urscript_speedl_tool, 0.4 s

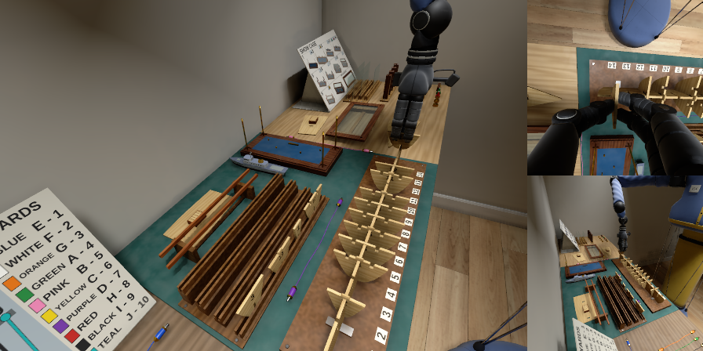R 333 371 629, -6 99 -9, -52 -11 -85, 0, tips 0 -11 175, 15 11 177, -15 11 177. Base. Camera 509, -7 59 80, 99 12 0

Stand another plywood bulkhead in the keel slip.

speedl(in_tool([0.000, -0.005, 0.034, 0.00, 0.00, 0.00]), a=5)
rq_move(255)
set_thumb([0.000, 0.000, 0.000])
set_index([0.000, 0.000, 0.000])
set_middle([0.000, 0.000, 0.000])
set_base([0.000, 0.000, 0.000])
